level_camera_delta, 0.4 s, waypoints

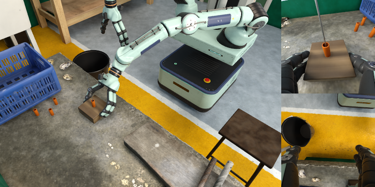R -142 636 1041, 0 100 0, 74 0 -67, 152, tips 0 -92 177, 15 90 178, -15 90 178. L -203 778 636, -48 60 -64, -77 6 64, 104, tips 0 65 177, 15 -62 178, -15 -61 178. Camera 806, 1 73 68, 100 -2 0

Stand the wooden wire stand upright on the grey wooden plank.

R500499500 L506442496500500500485t500472498i500525499m500524498
